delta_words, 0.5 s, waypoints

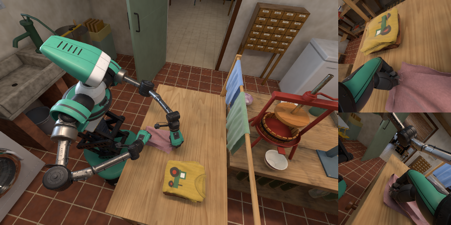R -126 898 534, 9 92 37, 20 -38 90, 0, tips 15 39 125, 21 52 126, 4 51 126, -13 50 122, -28 51 110. L 62 899 491, -8 97 21, -36 -23 90, 0, tips 14 -37 126, 20 -51 126, 3 -49 126, -13 -50 122, -28 -51 110. Base. Camera 1732, 4 76 64, 100 -5 0

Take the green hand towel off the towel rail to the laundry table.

R left 4 down 1 near 16 tipnear 9 tipleft 2 open 29t500486499i500517499m500518499r500519500l500519500 L right 6 down 2 near 14 tipnear 6 tipright 2 open 29t501511499i501481499m501481500r500481500l500481499 B500500500
